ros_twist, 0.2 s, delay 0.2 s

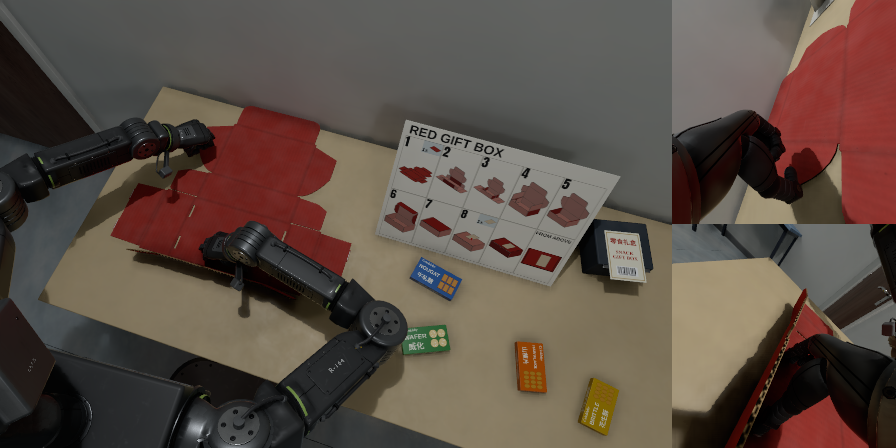R 402 -3 16, 0 0 -100, 10 100 -1, 81, tips 13 -11 103, 18 87 105, 4 86 106, -10 90 102, -24 88 86. L 678 138 32, 25 2 -97, -65 74 -15, 4, tips 13 -15 91, 16 -27 66, 5 -37 62, -8 -34 55, -18 -33 50. Base. Camera 140 -334 1027, 38 9 -92, 24 -97 0

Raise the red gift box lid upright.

right_twist: {linear: {x: -0.027, y: 0.007, z: -0.002}, angular: {x: 0.00, y: 0.00, z: 0.00}}
right_gripper: {position: 0.081}
right_thumb: {thumb_x: 0.000, thumb_y: 0.000, thumb_z: 0.000}
right_index: {index_x: 0.000, index_y: 0.000, index_z: 0.000}
right_middle: {middle_x: 0.001, middle_y: 0.007, middle_z: -0.002}
right_ring: {ring_x: 0.000, ring_y: 0.000, ring_z: 0.000}
right_little: {little_x: 0.000, little_y: 0.000, little_z: 0.000}
left_twist: {linear: {x: 0.000, y: 0.000, z: 0.000}, angular: {x: 0.00, y: 0.00, z: 0.00}}
left_gripper: {position: 0.004}
left_thumb: {thumb_x: 0.000, thumb_y: 0.000, thumb_z: 0.000}
left_index: {index_x: 0.000, index_y: 0.000, index_z: 0.000}
left_middle: {middle_x: 0.000, middle_y: 0.000, middle_z: 0.000}
left_ring: {ring_x: 0.000, ring_y: 0.000, ring_z: 0.000}
left_little: {little_x: 0.000, little_y: 0.000, little_z: 0.000}
cmd_vel: {linear: {x: 0.000, y: 0.000}, angular: {z: 0.00}}
